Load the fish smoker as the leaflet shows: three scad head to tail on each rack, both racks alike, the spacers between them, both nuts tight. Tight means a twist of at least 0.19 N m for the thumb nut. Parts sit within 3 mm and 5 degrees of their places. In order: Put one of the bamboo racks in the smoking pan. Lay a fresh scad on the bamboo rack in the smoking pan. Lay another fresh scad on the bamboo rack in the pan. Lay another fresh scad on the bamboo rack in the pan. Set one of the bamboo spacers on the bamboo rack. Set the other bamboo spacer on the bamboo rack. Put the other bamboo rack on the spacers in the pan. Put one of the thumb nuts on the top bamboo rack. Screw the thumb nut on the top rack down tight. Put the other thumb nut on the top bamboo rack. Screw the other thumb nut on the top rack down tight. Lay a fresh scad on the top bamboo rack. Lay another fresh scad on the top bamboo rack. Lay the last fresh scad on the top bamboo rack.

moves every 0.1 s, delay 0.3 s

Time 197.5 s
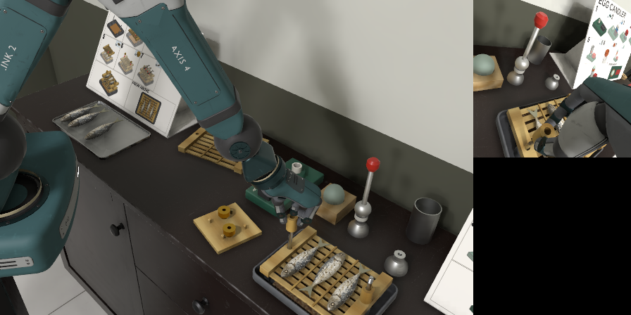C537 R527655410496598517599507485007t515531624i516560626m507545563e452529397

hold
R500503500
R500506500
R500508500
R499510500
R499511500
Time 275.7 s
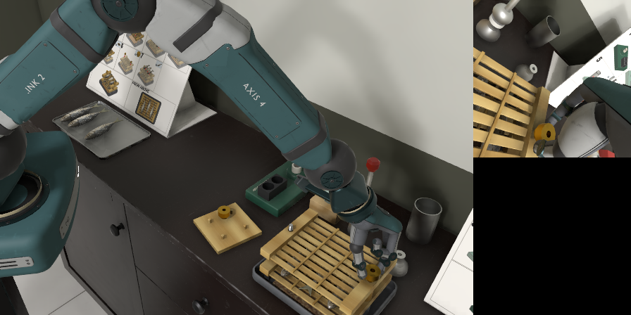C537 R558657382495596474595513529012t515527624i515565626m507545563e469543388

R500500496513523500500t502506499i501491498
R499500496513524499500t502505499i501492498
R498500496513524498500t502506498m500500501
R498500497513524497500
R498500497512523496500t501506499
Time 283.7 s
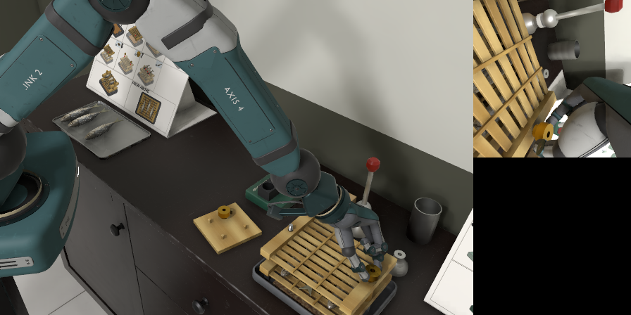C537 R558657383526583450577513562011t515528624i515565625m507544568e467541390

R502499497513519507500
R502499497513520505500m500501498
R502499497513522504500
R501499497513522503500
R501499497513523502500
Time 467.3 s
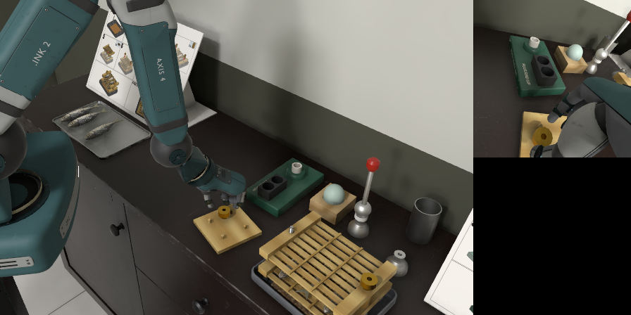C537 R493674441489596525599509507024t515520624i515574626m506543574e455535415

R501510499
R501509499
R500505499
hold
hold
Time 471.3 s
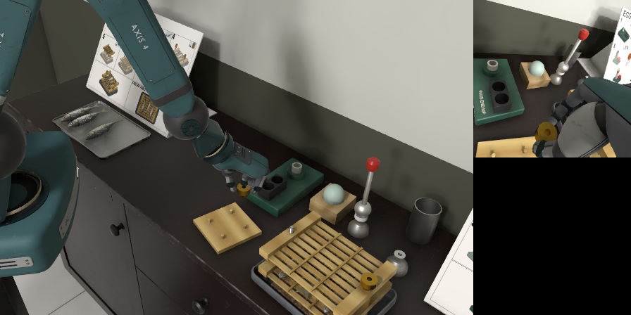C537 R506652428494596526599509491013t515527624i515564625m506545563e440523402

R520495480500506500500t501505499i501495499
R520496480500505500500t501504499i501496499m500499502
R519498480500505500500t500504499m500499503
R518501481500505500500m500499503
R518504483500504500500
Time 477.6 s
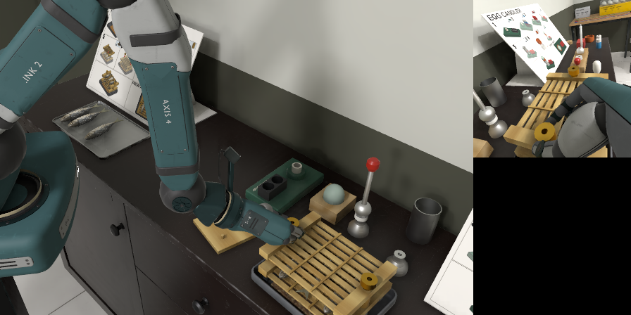C537 R527658409546568558573509432015t515525625i515564625m507545563e462536395

R503496502484483513500t500496500i500507500m500500506
R503497503483481511500t500499500m500500506
R503498503483479509500m500500506
R503499502483477508500m500499505
R503498503484476507500
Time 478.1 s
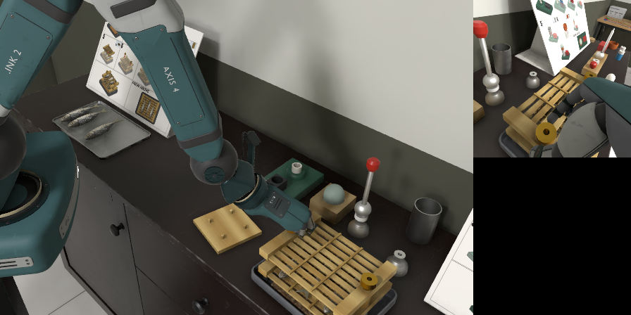C537 R527657409512590541588510453025t515519625i515573625m507544569e454530395

R502498504484475505500
R501499504484474503500
R500499504485473501500
R500499504485473499500
R499500504485473498500
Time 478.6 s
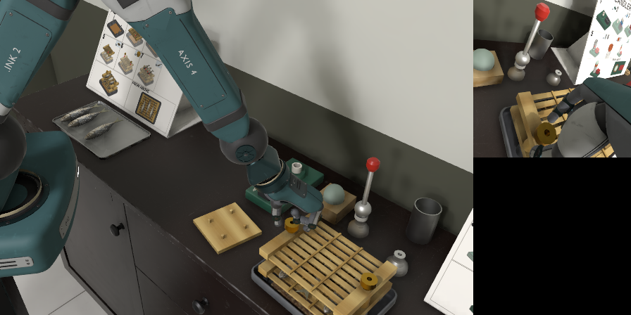C537 R527657410490599510599511494024t515520625i515573625m507543574e454530397

R498501504486474497500
R498500503486474496500m500500501
R497500503486474494500
R497501503486475492500
R497501502486476491500
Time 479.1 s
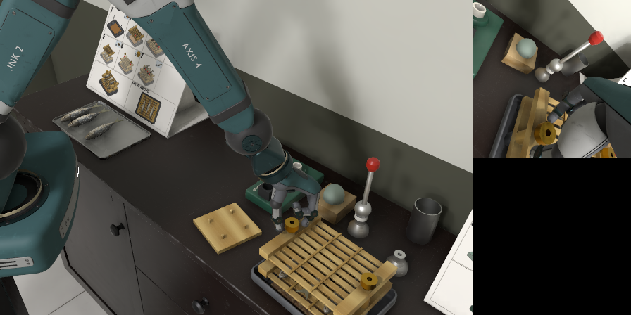C537 R527657410497598478591512541024t515520625i515573625m507543574e453530399

R497501502487478490500
R496501502487480489500
R496501501488482487500
R497502501489484486500
R497502501489486486500
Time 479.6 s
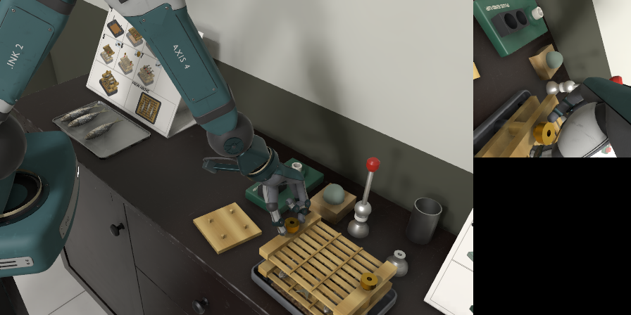C537 R526657410529587459567513573024t515520625i515574625m507543574e452529401

R496502500490488487500
R497501500494493492500
hold
hold
R502500499504505506500t500505500i500495500
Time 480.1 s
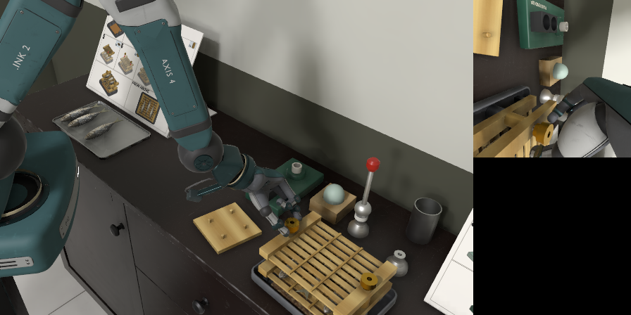C537 R526657410557569455551513585024t515520625i515574625m507543575e455531402

R503499499508510512500i500491500
R504497500510513514500t500505500i500496500
R503497500511514514500t500505500i500496500
R504498499511516513500t500504500i500497500
R504498499511518512500t500501500i500499500
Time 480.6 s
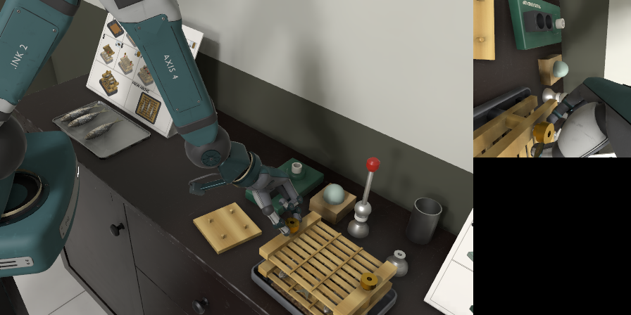C537 R526657410541580456559513580016t515524625i515567625m507543574e453530401

R503499499512520511500t500506498i500494498m500500498
R503499498512521510500t501512497i501489497m500500497
R503499498512522508500t502516496i502486496m500500497
R503499498513523507500m500500497
R502499498513525506500t502516495i502486496m500500497
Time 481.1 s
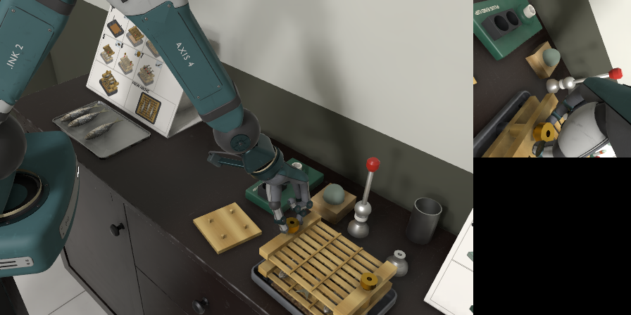C537 R527657410508594467581513558013t515527624i515565625m507543573e453529400

R502499497513525505500m500500497
R501500497513525503500m500500497
R501500497513526502500
R500500497514526501500t504516496m500500497
R500500497514526500500
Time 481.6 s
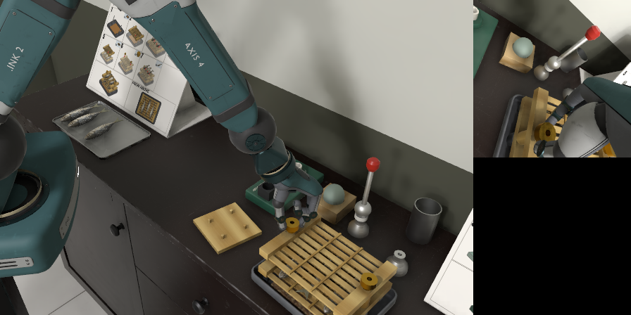C537 R527657410488599493597513518012t514527624i515564625m507543568e454530398

R499500497514525498500m500500497
R499500497514525497500
R498501497515524496500
R498501497515523494500t505516496m500501498
R498501498515521492500
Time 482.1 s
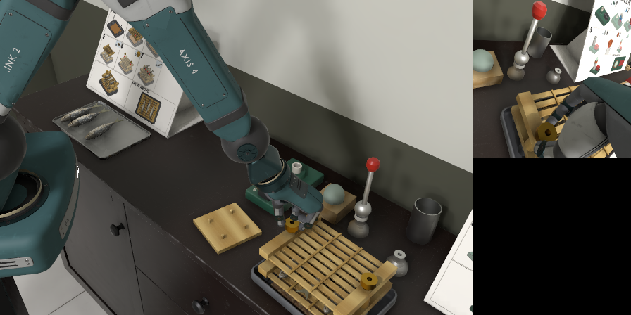C537 R527657410494596526595513473012t513527624i515565625m507543565e453529396

R497502498515520491500
R497502498515518490500
R497502498515516489500
R497502499515515488500
R497502499514513487500
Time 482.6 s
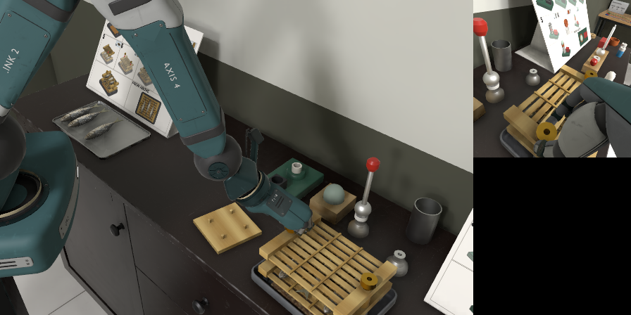C537 R527657409522584549580513442012t514527624i515565625m507544563e454530395

R498503499513510487500
R498503500512508488500
R499502499508505492500
hold
hold
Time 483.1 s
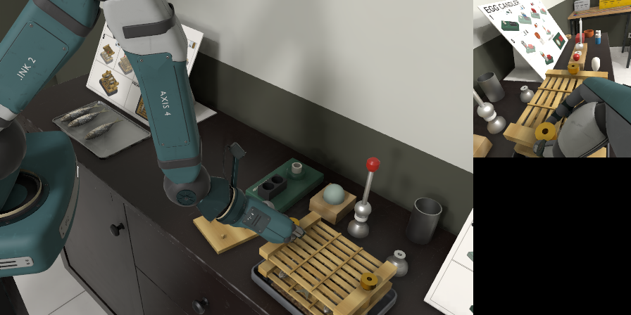C537 R526657409551561560569513428012t515527624i515564625m507544563e463537396

R502499500494496506500t503512497i501490497
R503498501488492512500t501504499i500497499
R504497502486489514500t500499500i500501500
R504497502485487514500t499497500i500503500
R504497502484485514500t499495500i500505500
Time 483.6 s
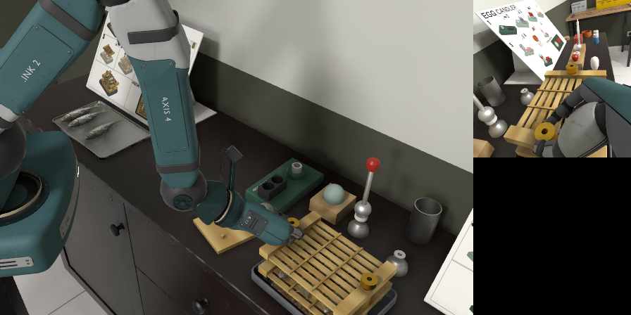C537 R526657409545567558571513431013t515526624i515564625m507544563e461535395

R503497502484482513500t500494500i500508501m500499505
R503497501483480511500t500496500m500499506
R503498501483478509500m499501507
R503499503484477507500i500501500m499500506
R502499503484475506500m500500505
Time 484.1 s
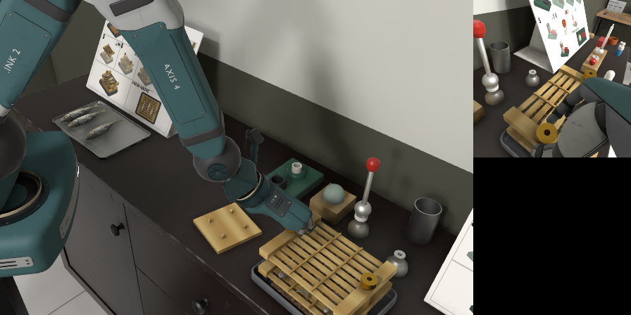C537 R527657409510590542586513451023t515520624i515572626m507543566e453530395

R501499503484474505500t500501500m500500502
R501499504485473503500m500500502
R501500504485473501500
R500500504485472499500m500500502
R499500504486472498500
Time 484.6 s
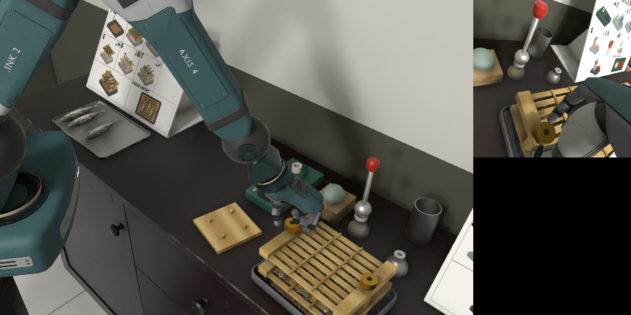C537 R527657409488599511599513493023t515520624i515573626m506544572e454530397

R499500504486473497500
R498500504486473495500
R497501504486474494500
R497501503486475492500
R497501502486476490500
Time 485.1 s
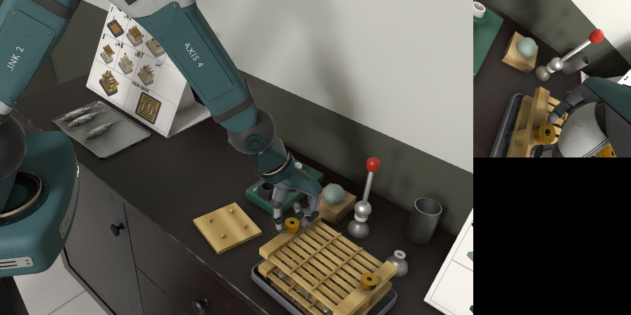C537 R527657410496597478590513541023t515521624i515573626m506544574e453530399

R496501502487478489500
R496501501487480488500
R497501501488482487500
R497502501488483486500
R496502501489486486500
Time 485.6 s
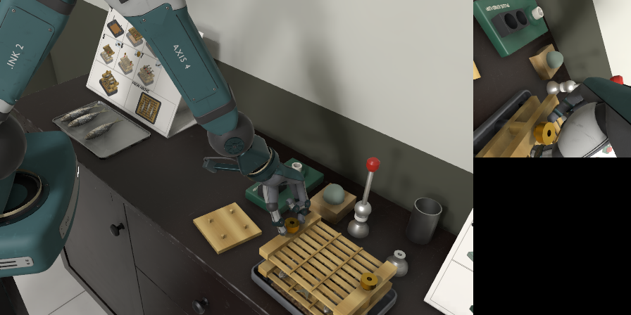C537 R526657410528587459567513573023t515521624i515573626m506544574e452529400

R497502500491489487500
R498502500494493492500
hold
hold
hold
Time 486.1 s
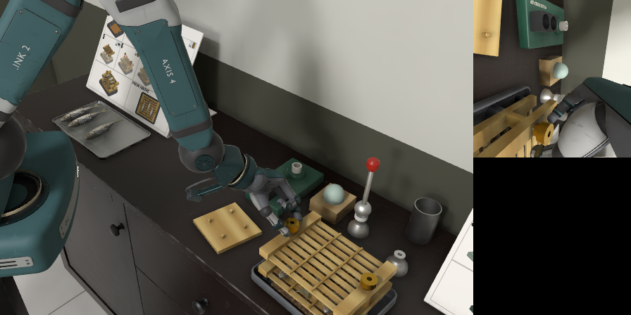C537 R526657410557569455551513585023t515521624i515573626m506544574e455531402

R502499499504505505500t500505500i500494500
R503498500508510511500
R503497500510513514500t500505500i500494500
R503498500510514514500t500504500i500495500
R503498500511516513500t500504500
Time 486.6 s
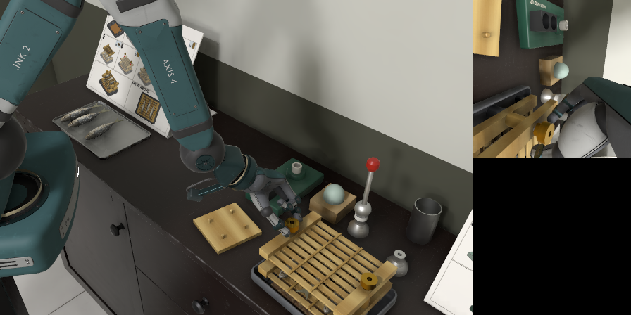C537 R526657410548576456556513582018t515524624i515570626m506544574e453530402

R504498500512518512500t500504499i500495499
R504499499512519511500t501509498i501490497m500500497
R503499498512521510500t502515495i502485495
R503499497513523509500t503516496m500500497
R503499497513523507500t503517496i502485496m500500497
